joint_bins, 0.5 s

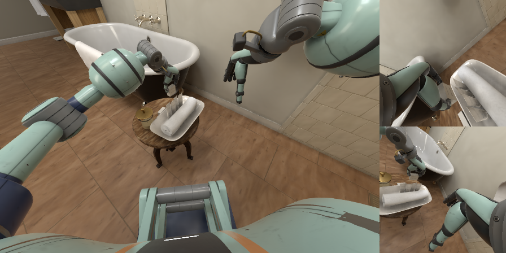R joints 99 55 -76 132 -108 94 -105, 458 -181 771, 0 0 -100, 100 0 0, 96, tips 15 -12 123, 21 106 124, 4 106 125, -13 107 122. L joints 73 17 -64 78 50 -72 10, 679 26 645, 14 15 -98, -76 65 -1, 27, tips 15 -17 124, 15 -73 125, 6 -45 63, -10 -42 56. Torso joints 61. Camera 121 -8 1001, 64 -7 -77, -10 -99 0

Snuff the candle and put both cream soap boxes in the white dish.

128 128 128 128 128 128 128 255 128 128 128 128 128 128 128 128 128 128 128 128 132 93 117 133 105 105 177 33 128 128 128 128 128 128 128 128 128 128 128 128 129
